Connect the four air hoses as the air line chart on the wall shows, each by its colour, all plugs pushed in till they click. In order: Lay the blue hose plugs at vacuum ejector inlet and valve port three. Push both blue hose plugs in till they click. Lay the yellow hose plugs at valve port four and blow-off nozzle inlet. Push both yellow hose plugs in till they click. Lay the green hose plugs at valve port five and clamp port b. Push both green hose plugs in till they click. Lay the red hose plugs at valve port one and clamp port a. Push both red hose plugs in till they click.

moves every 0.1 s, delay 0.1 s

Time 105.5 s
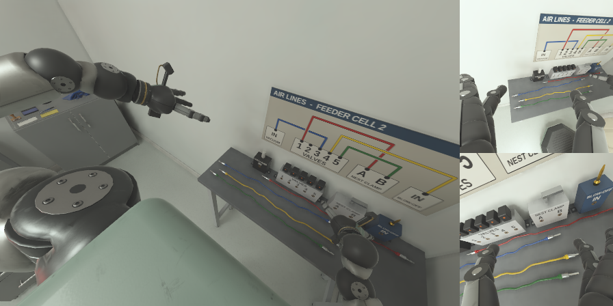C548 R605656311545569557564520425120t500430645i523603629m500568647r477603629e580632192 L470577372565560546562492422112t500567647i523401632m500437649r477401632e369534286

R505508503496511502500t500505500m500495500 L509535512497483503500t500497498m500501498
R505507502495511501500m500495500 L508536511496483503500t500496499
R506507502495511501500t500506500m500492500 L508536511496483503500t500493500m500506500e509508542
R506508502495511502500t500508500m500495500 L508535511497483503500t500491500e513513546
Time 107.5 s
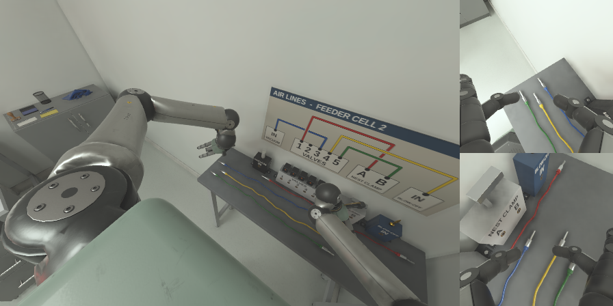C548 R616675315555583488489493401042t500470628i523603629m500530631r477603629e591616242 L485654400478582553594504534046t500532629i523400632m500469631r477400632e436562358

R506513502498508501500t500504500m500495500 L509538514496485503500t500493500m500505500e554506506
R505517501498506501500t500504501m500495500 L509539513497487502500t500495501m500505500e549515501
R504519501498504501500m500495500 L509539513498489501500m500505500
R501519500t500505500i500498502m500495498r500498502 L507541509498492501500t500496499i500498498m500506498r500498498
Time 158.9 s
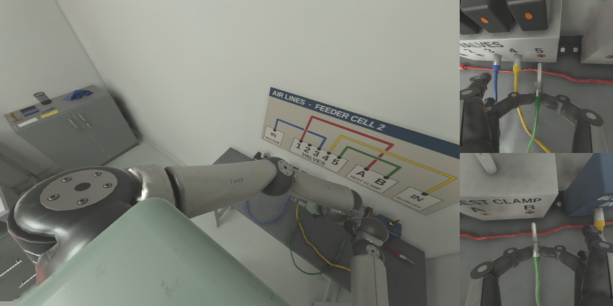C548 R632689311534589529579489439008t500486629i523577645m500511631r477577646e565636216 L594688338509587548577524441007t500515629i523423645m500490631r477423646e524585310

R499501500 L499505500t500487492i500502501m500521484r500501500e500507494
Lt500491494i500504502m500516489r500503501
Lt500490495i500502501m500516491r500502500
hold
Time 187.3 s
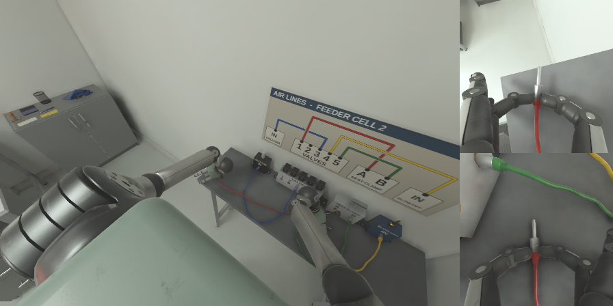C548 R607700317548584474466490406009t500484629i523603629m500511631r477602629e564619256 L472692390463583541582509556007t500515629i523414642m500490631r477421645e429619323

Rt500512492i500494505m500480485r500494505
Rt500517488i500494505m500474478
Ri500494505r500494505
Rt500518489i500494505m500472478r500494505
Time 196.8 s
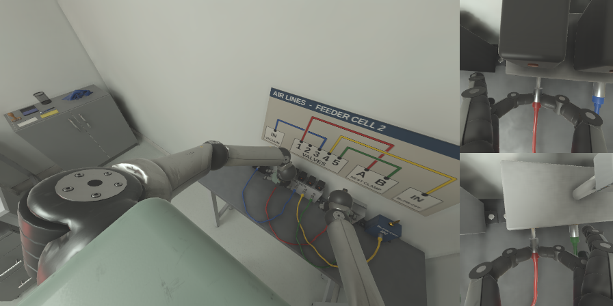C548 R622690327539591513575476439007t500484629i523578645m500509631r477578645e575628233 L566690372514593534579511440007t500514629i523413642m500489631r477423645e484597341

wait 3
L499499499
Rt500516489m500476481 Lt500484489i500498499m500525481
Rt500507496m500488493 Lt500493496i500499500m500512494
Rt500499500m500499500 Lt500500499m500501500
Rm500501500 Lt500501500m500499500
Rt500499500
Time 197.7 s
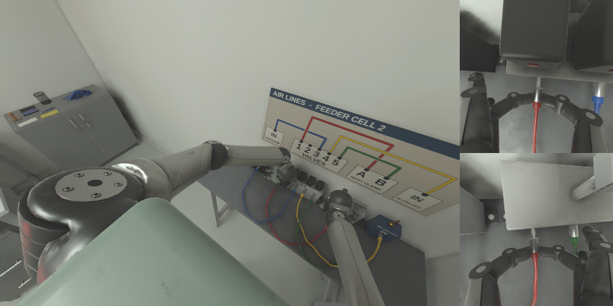C548 R622690327539591513575476439008t500484629i523578645m500510631r477578645e575628233 L565690372514593534579511439008t500515629i523414642m500489631r477423645e483597341

Rt500498500m500502500 Lt500502500m500498500
Rt500497500m500503500 Lt500503500i500499500m500497500
Rt500496500m500503500 Lt500504500m500496500
Rt500498500i500506497m500504500r500506497 Lt500502500i500497498r500497499
Rt500501500i500513493r500513493 Lt500499500i500490493r500486493
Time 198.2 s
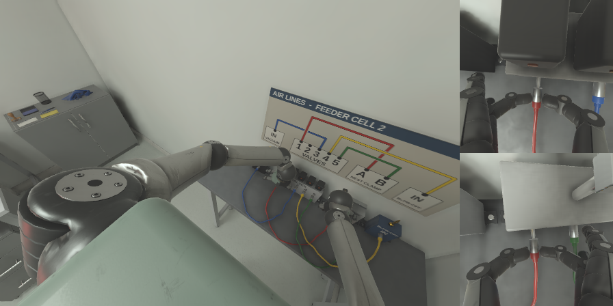C548 R622690327539591513575476439015t500481629i523579644m500513631r477579645e575628233 L565690371514593534579511439015t500518629i523413642m500486631r477422645e483597341

R499499498t500503500i500514492r500514492 Li500490493r500483491
R497500495503500497500i500513492m500501499r500513492 L496500495504500497500i500488491m500500499r500482488
R495501491508500493500i500511492r500511492 L492501490509501493500
R493502488510500490500i500509494r500509494 L489502486511502491500i500494495r500491493
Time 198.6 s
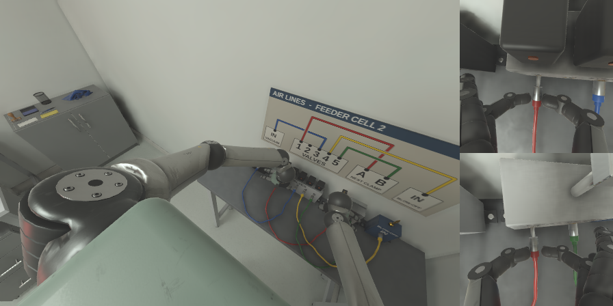C548 R621690325543588518574476437014t500483629i523594635m500515631r477594635e574630228 L564690370518590540579511440014t500517629i523401633m500485631r477404634e477599342

R492503488511499490500i500507495r500507495 L488502486511502491500i500496497e477497509
R495502492508499493500i500504497r500504497 L491502490507501494500e488494507
R498501497i500502498r500502498 Lr500499499
Rr500502498 Li500498498
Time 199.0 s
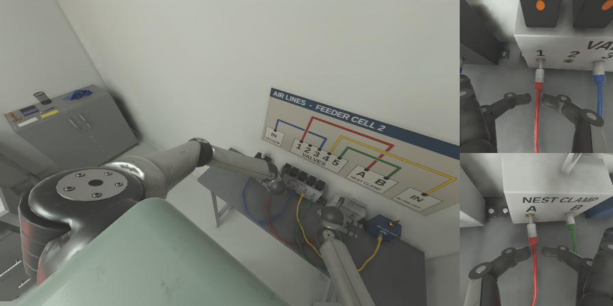C548 R620691323552581527572476435014t500483629i523601631m500515630r477600632e576632221 L561691367527583549579510440014t500516629i523399631m500485630r477398630e471598346

Rt500501500m500499500 L500500500500500500500t500499500i500498498m500501500
Rt500505500m500496500 Lt500496500m500504500
Rm500495500 Lt500495500m500505500
Rt500505500m500495500 Lm500505500
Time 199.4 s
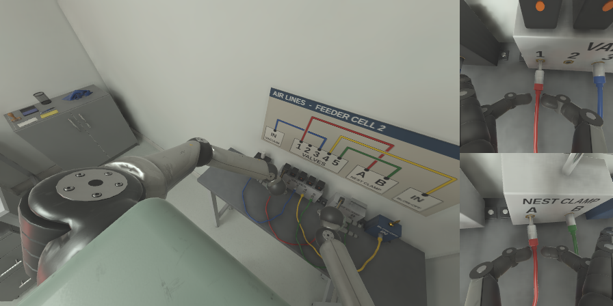C548 R619691323552581527572476435009t500486629i523600632m500512630r477600631e576632220 L561691366527583549579510440009t500514629i523399631m500488631r477399631e470598345

Rt500504500m500495500 Lt500496500m500505500
Rt500504499m500495500 Lt500496500m500505500
Rt500504499m500495500 Lt500496499m500505500
Rt500500499m500495500 Lt500495499m500505499
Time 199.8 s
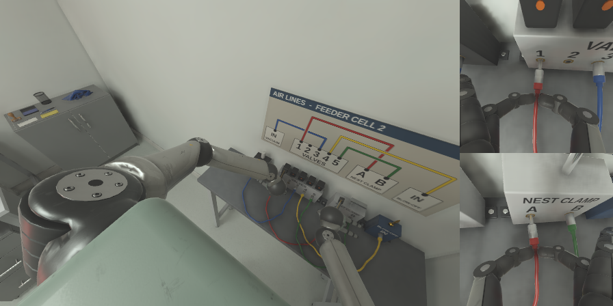C548 R619691323552581527572476435003t500488630i523600632m500508631r477600631e576632220 L561691366527583548579510439002t500511630i523399631m500492631r477399631e471598345

Rm500497500 Lt500499499m500501499
R502499501t500505497i500502498m500494496r500501499 L501499502t500493495i500499499m500511493r500499499
R503499504i500501499m500494496r500499500 L504499505t500487491i500502502m500520486r500502502
R505498507i500499500r500499501 L505499506t500485489i500506505m500523483r500506505
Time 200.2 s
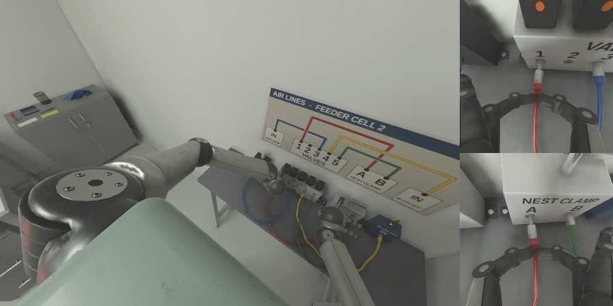C548 R620691324552581527572475436001t500488629i523599633m500507631r477599632e576632221 L562691367526583548579510439000t500511629i523400632m500493630r477400632e471598345

R507498508r500499501 L506499508t500484488i500507506m500524481r500508506
R508499509 L507500508t500482486i500507506m500526479r500508506
R509498510t500505497i500502499m500493496 L507499510i500506504m500526479r500506504e510495501
R510498512t500506497m500492496r500499500 L509498512i500504503r500506504e512492502
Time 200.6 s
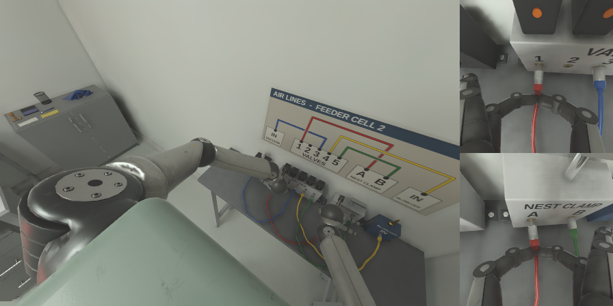C548 R622691326552581527572475436001t500489629i523595636m500508630r477598633e577631225 L564692370526584548579510439000t500510629i523409639m500494629r477409638e475597346

R510499512m500491496 L511498514i500504502r500505503e512492501
R509498509t500507497i500501499m500490495 L508498511i500504503r500505503e509495500
R507497506i500499501m500489495r500496503 Li500502501r500504502
R505497504t500507497i500498501 L504498505i500503502r500504502
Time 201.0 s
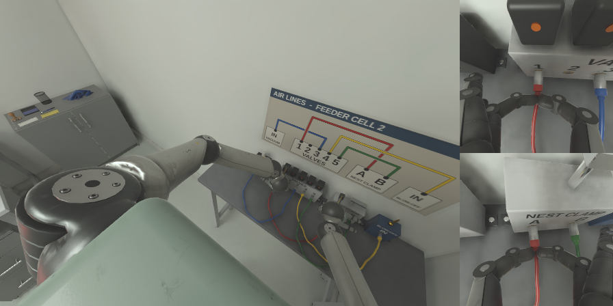C548 R623692328551582527573475436001t500489628i523597634m500508629r477596634e577631227 L565692372526584548578510439000t500510629i523412641m500494629r477414642e478595347

R503497501t500508496i500498502m500488494 L502498502i500499499r500504502
R502498498i500499501m500487494r500497502 L499498499i500497498r500504502
R500498496i500497502m500486493 L497498497r500504502
R500498496t500509495i500499501m500486492r500498502 L497498496
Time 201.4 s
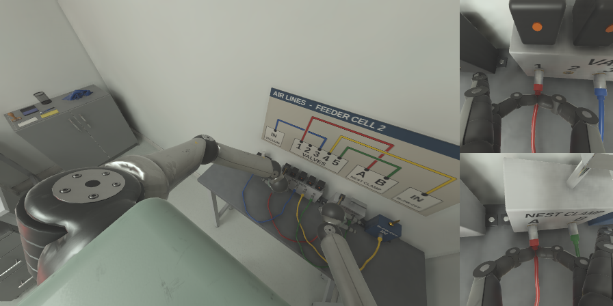C548 R622691326551581527573475436000t500489629i523595636m500507630r477592638e576631224 L564691370527583548579510439000t500510629i523415643m500494629r477419644e475595346

R500499497t500510494m500486491r500498501 Lm500525481r500503501
Ri500499501m500485491 L499498497t500485489i500498499m500521485r500503501
Rt500511493i500500499m500485490r500500499 Lt500487491m500518488r500503501
Rm500484490r500499500 Lt500486490i500497498m500520486r500502501
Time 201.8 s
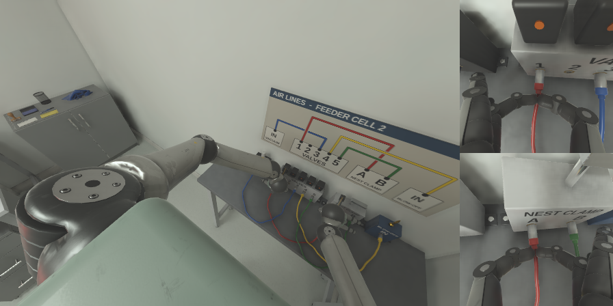C548 R621691325552581527572475436000t500489629i523594637m500506630r477590639e575631223 L563691370526583549579510440000t500510629i523414642m500494630r477422645e475595345

Rt500508495i500503498m500488492r500502499 Lt500490492i500496497m500515490r500497498
Rt500501498m500499497r500507496 Lt500498496i500491494m500503496r500486492
Rt500495500i500511491m500508500r500510493 Lt500506500i500487490m500492500r500481489
Rt500494501i500509493m500510501r500510492 Lt500508500i500488491m500489501r500481488
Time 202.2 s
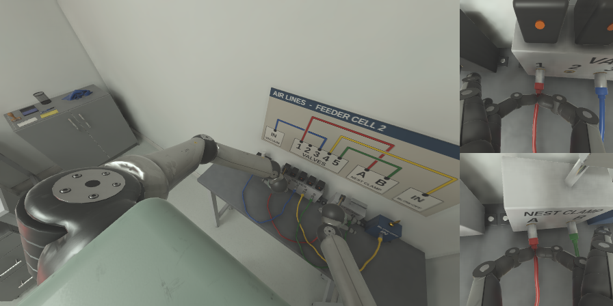C548 R621691325552581527572475436003t500487628i523595636m500508629r477597634e575631223 L563691369526583549579510440002t500512629i523406636m500492630r477412640e475595345

Rt500494500i500507494m500510501 Lt500508500m500489501r500486490
Rt500495500m500505501r500504496 Lt500505500i500496496m500494501r500491493
Rt500497500i500502498m500501500 Lt500502500i500498498m500498500
Rt500499500r500504496 Li500497497m500501500
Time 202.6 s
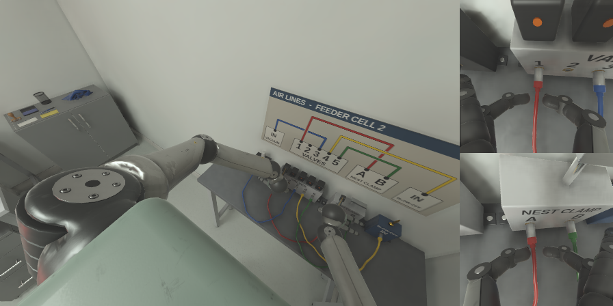C548 R622691325552581527572475435017t500482629i523602630m500517630r477598633e576631223 L563691369526583549579510440018t500518629i523400632m500483631r477398629e474595346

R499496499t500501500m500499500r500504496 L499496498t500499500i500497498
R498491498r500504496 L498492497i500496496
R496485494 L496486495i500497498
R494479490 L494480492
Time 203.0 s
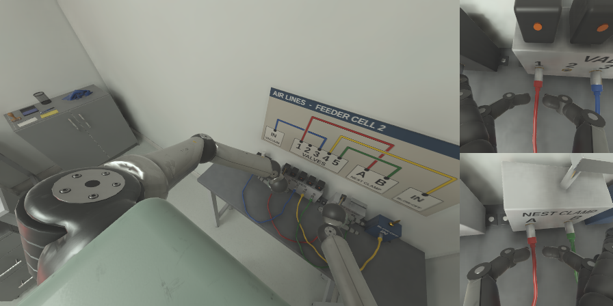C548 R621688324552581527572476435016t500482629i523602629m500516630r477598633e576631221 L562688368527583548579510439016t500518629i523397629m500484630r477397629e473594347

R492471484 L489473489
R490466479t500499500m500501500r500504496e521494482 L484469486t500501500i500501501m500499500
R490467476t500496500m500504500 L479468485t500504500m500496500
R492471474t500499500m500501500 L477471485t500501500m500499500
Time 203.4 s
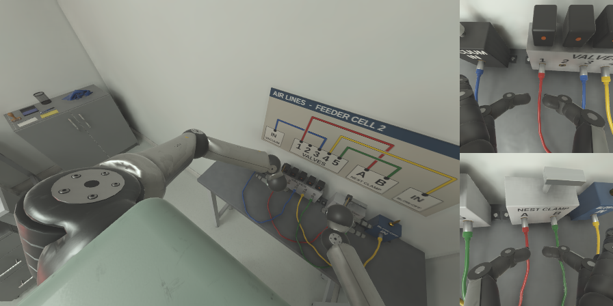C548 R617675317552581527572476436017t500482629i523602629m500517630r477597634e585629213 L556676363527583549579510439017t500518629i523398630m500483630r477397629e466592350

R493476474t500496500m500504500 L476476487t500504500m500496500
R495479475t500499500m500501500r500504497 L478480488t500501500m500499500
R496482477t500496500m500504500 L479483489t500504500m500496500
R496483477t500499500m500501500 L480484489t500501500m500499500
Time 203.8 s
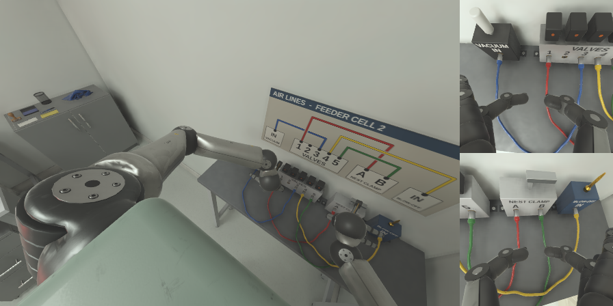C548 R615666306552581527572476436023t500479628i523602629m500520631r477598633e594625205 L547667358527583549579510439023t500521629i523398629m500480631r477397629e458590352

R495485479t500496500m500504500r500504496 L481485490t500504500m500497500
R495486482t500499500m500501500 L484486490t500501500m500499500
R496490487t500496500m500504500r500504497 L487489493t500504500m500496500
R498494492t500493501m500506500 L491493495t500507501m500494500
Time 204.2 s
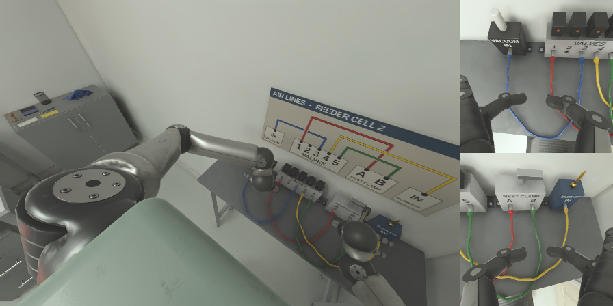C548 R613661299552581527572476436028t500477628i523602629m500522631r477599632e602619200 L540661355527583549579510439028t500523628i523398629m500478631r477397629e455589353

R499497496t500490501m500509500 L495496497t500510501m500491500
R499498498t500488505m500511504r500501499 Lt500512504m500489504
Rt500488508m500511508 Lt500512507m500489507
Rm500508507 Lt500508507m500492507
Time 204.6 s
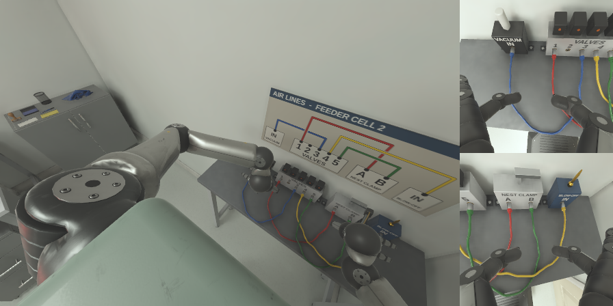C548 R613660298552581527572476435051t500465632i523602629m500534634r477603629e602619199 L539660354527583548579510440050t500534632i523398629m500467634r477397629e454589352

hold
hold
hold
R498500500
L499499499t500500499
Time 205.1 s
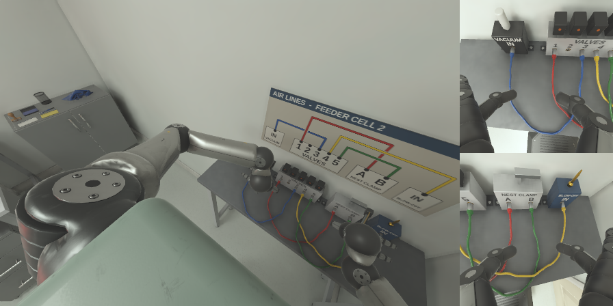C548 R613660298552581527572476435060t500460638i523602629m500538638r477602629e602619199 L539660354527583549579510440059t500539638i523398629m500462638r477397629e454589353

hold
hold
hold
hold
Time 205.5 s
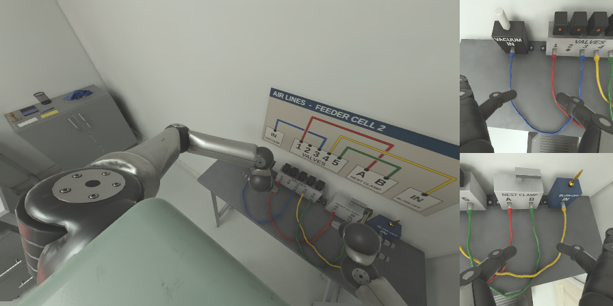C548 R612660298552581527572475435060t500460637i523602629m500538638r477602629e602619199 L539660354527583548579510440059t500539637i523398629m500462638r477397629e454589352

hold
hold
hold
hold
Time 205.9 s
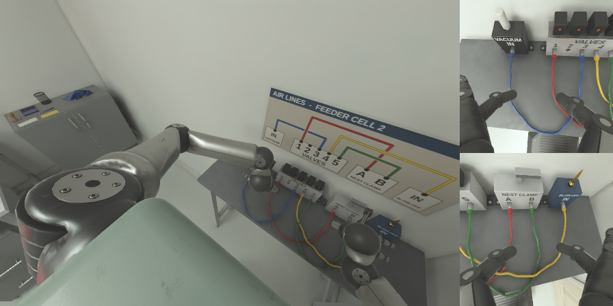C548 R612660298552581527572476435060t500460637i523602629m500538638r477602629e602619199 L539660354527583548579510439059t500539637i523398629m500462638r477397629e454589352

done
